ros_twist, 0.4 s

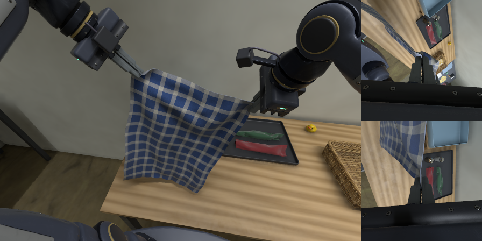R 388 -128 460, 39 12 -92, 92 -4 38, 2. L 393 169 533, 27 -53 -81, 73 -44 53, 2. Base. Head 8 45. Camera 52 12 725, 70 10 -71, 14 -99 0

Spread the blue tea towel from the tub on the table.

right_twist: {linear: {x: 0.001, y: 0.003, z: 0.100}, angular: {x: -0.25, y: -0.07, z: -0.02}}
right_gripper: {position: 0.000}
left_twist: {linear: {x: -0.013, y: 0.016, z: 0.016}, angular: {x: -0.21, y: 0.09, z: 0.19}}
left_gripper: {position: 0.000}
cmd_vel: {linear: {x: 0.000, y: 0.000}, angular: {z: 0.000}}
head: {pan: 0.00, tilt: 0.00}
